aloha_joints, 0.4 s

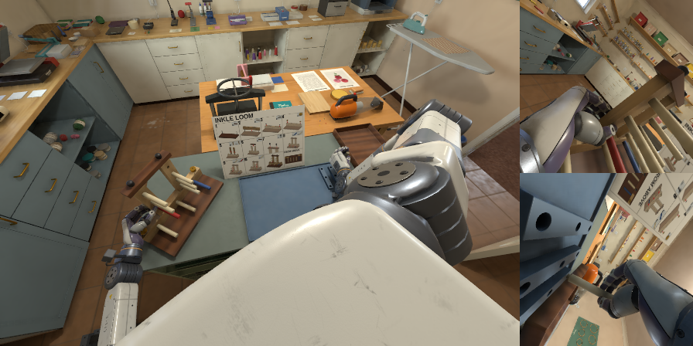R joints 39 77 -120 89 -33 -82 84, 287 -697 963, 8 -98 -20, 100 8 0, 10, tips 15 35 124, 21 61 125, 5 61 126, -13 55 122, -28 57 110. L joints -1 17 -16 83 -49 17 149, 561 117 995, 40 -91 -11, -92 -40 -2, 16, tips 18 -33 124, 22 -64 127, 4 -64 126, -13 -63 122, -27 -59 108. Torso joints 910. Base. Camera 105 -43 1610, 45 -34 -82, -61 -79 0
[-0.013, 0.294, -0.274, 1.451, -0.858, 0.304, 2.596, 0.17, 0.018, -0.033, 0.124, 0.022, -0.064, 0.127, 0.004, -0.064, 0.126, -0.013, -0.063, 0.122, -0.027, -0.059, 0.108, 0.677, 1.347, -2.090, 1.547, -0.576, -1.439, 1.463, 0.11, 0.015, 0.035, 0.124, 0.021, 0.061, 0.125, 0.005, 0.061, 0.126, -0.013, 0.055, 0.122, -0.028, 0.057, 0.110, 0.910, 0.000, 0.000, 0.000]

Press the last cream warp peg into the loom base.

[-0.016, 0.268, -0.254, 1.416, -0.844, 0.345, 2.581, 0.01, 0.019, -0.061, 0.112, 0.020, -0.041, 0.119, 0.005, -0.054, 0.122, -0.012, -0.057, 0.120, -0.027, -0.059, 0.108, 0.751, 1.460, -2.025, 1.761, -0.522, -1.429, 1.341, 0.00, 0.017, 0.053, 0.117, 0.020, 0.049, 0.121, 0.005, 0.053, 0.122, -0.013, 0.055, 0.122, -0.028, 0.057, 0.110, 0.909, 0.000, 0.000, 0.001]
